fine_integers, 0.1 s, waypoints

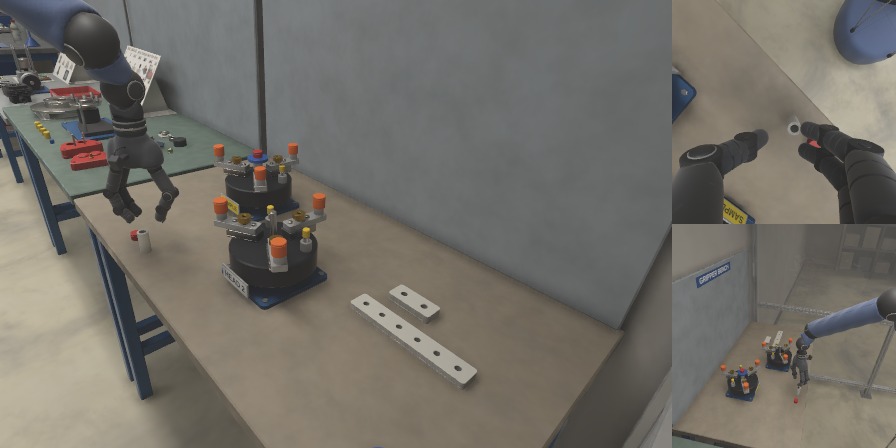R 654 -574 105, 0 0 -100, -12 99 0, 40, tips 0 -32 177, 15 31 178, -15 30 178. Base. Camera -48 -1140 540, 86 17 -48, 22 -97 5
65358,-57428,10475,1856,-31324,-55,3972,0,-3176,17652,1517,3058,17832,-1517,3033,17783,0,0,0

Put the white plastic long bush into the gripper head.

65874,-56074,9312,1533,-31388,-44,3987,0,-3188,17650,1517,3069,17825,-1517,3043,17777,-15,27,-1
